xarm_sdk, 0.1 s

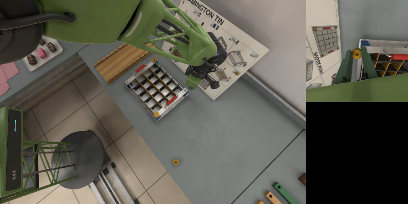R 997 78 947, 1 0 -100, -75 -66 -1, 23. Base. Camera 781 -144 1556, 3 32 -95, 95 -30 -7
arm.set_servo_cartesian([997.3, 77.8, 946.7, -179.7, -0.1, -49.0])
arm.set_gripper_position(188)
base.move(0.0, 0.0, 0.0)

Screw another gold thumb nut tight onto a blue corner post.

arm.set_servo_cartesian([989.5, 77.9, 946.0, -180.2, 0.0, -39.5])
arm.set_gripper_position(117)
